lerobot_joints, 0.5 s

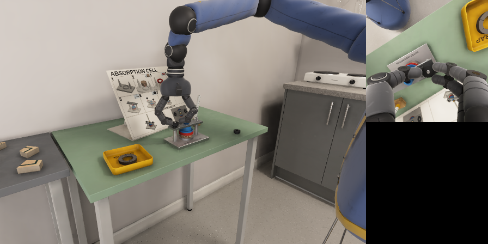R joints 114 13 -108 104 -73 19 133, 696 79 84, 0 0 -100, 68 74 0, 20, tips 0 -22 157, 15 21 160, -15 21 160. Torso joints 547. Base. Camera 169 646 359, 62 -71 -33, -75 -66 1
{"j1.pos": 113.9, "j2.pos": 12.9, "j3.pos": -107.8, "j4.pos": 103.8, "j5.pos": -72.7, "j6.pos": 19.4, "j7.pos": 132.8, "grip.pos": 13, "thumb_x.pos": 0.0, "thumb_y.pos": -21.8, "thumb_z.pos": 157.3, "index_x.pos": 15.2, "index_y.pos": 20.8, "index_z.pos": 160.1, "middle_x.pos": -15.2, "middle_y.pos": 21.3, "middle_z.pos": 160.0, "t1.pos": 547.3, "forward.pos": 0.0, "left.pos": 0.0, "turn_left.pos": 0.0}

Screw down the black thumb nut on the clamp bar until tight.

{"j1.pos": 117.9, "j2.pos": 11.5, "j3.pos": -113.3, "j4.pos": 104.1, "j5.pos": -66.7, "j6.pos": 22.2, "j7.pos": 79.3, "grip.pos": 19, "thumb_x.pos": 0.0, "thumb_y.pos": -26.3, "thumb_z.pos": 158.4, "index_x.pos": 15.2, "index_y.pos": 24.6, "index_z.pos": 160.0, "middle_x.pos": -15.2, "middle_y.pos": 24.6, "middle_z.pos": 160.0, "t1.pos": 546.7, "forward.pos": 0.0, "left.pos": 0.0, "turn_left.pos": 0.0}
